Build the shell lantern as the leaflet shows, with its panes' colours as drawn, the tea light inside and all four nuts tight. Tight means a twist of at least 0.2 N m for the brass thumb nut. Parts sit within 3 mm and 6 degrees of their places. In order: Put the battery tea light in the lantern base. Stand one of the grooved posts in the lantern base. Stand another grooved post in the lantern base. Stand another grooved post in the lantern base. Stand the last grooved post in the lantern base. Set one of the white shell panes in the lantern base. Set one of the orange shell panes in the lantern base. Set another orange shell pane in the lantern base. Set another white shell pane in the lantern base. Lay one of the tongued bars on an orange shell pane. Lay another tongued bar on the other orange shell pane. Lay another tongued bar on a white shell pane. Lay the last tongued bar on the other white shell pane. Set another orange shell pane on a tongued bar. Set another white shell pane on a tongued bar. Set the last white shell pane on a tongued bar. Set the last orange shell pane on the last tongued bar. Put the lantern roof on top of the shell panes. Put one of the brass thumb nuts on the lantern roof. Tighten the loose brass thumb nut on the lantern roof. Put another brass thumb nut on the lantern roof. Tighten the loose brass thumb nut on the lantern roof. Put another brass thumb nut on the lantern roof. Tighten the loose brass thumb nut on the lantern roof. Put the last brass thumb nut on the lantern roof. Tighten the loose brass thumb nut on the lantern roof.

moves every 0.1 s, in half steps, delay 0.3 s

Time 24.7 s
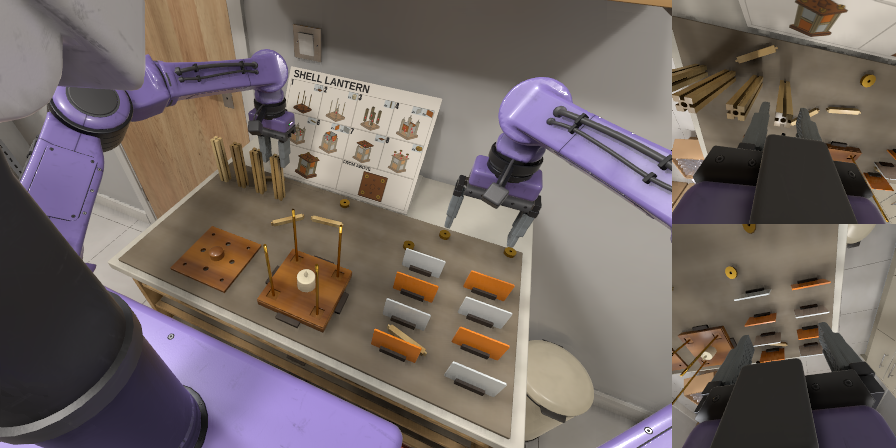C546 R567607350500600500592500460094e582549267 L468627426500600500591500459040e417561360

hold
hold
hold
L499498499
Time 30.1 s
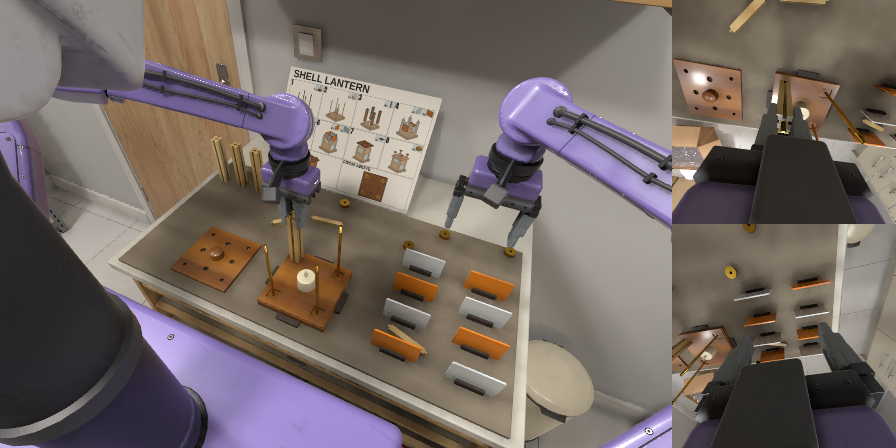C546 R567607350500600500592500460094e582549268 L485622368500600500591500458021e410538342

hold
hold
hold
L500502500500500500519
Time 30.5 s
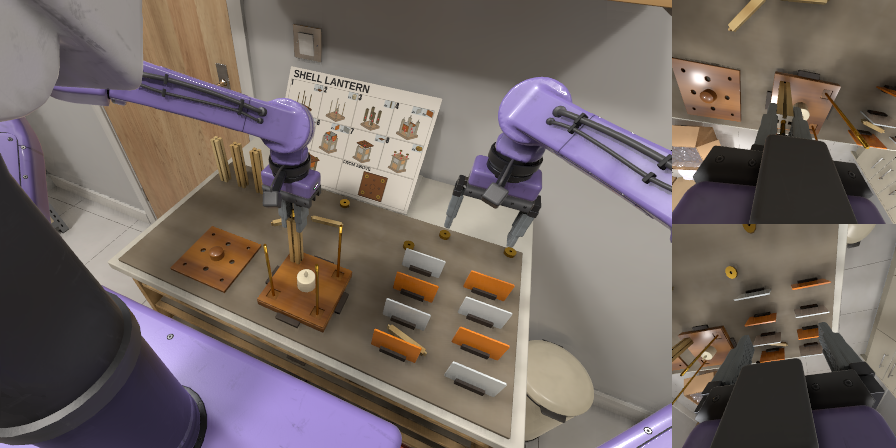C546 R567607350500600500592500460094e582549268 L484623367500600500591500459021e411538342

hold
hold
hold
L500488500
L501470499
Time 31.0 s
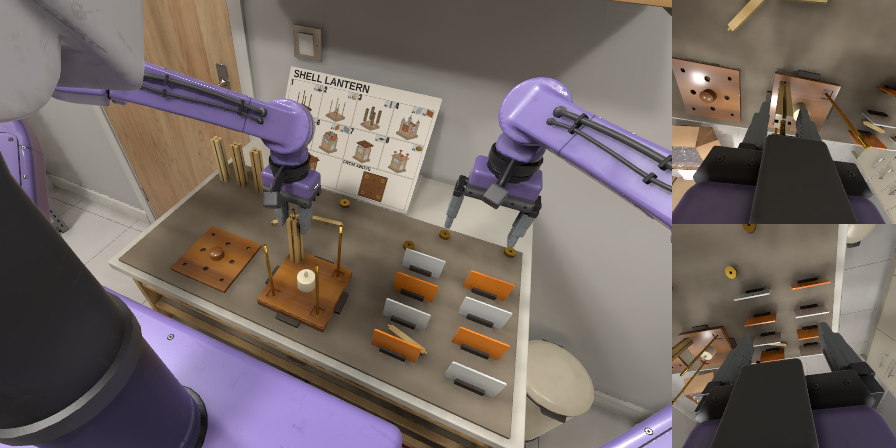C546 R567607350500600500592500460094e582549267 L485624367500600500591500459040e411539342

L501442501
L500414503e486484479
L494410513e484488482
L483434531
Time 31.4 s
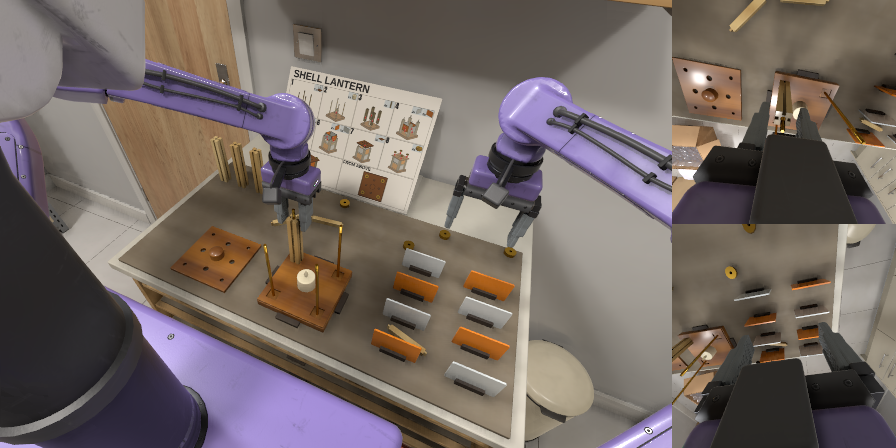C546 R567607350500600500592500460094e582549267 L485621367500600500591500459040e410538342

L475466548
L472486561
L468500568
L464508575
